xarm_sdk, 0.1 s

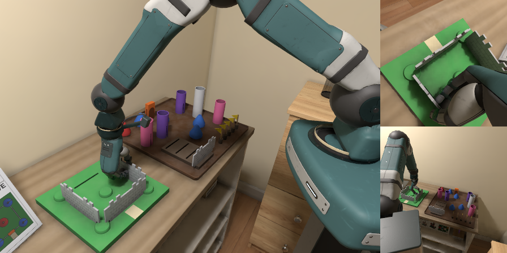R 552 -129 55, -23 -55 -80, 32 73 -60, 11, tips 17 30 124, 21 58 125, 5 56 126. Base. Camera 402 454 557, -4 -86 -51, -100 -1 9
arm.set_servo_cartesian([551.9, -128.5, 55.5, -143.1, 0.3, 156.9])
arm.set_gripper_position(101)
arm.move_thumb(16.5, 30.4, 124.4)
arm.move_index(20.8, 57.7, 124.8)
arm.move_middle(4.9, 56.1, 125.6)
base.move(0.0, 0.0, 0.0)

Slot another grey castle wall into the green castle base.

arm.set_servo_cartesian([552.1, -128.3, 55.5, -143.0, 0.3, 156.9])
arm.set_gripper_position(268)
arm.move_thumb(15.5, 22.6, 124.7)
arm.move_index(20.8, 67.6, 125.3)
arm.move_middle(4.5, 68.5, 125.6)
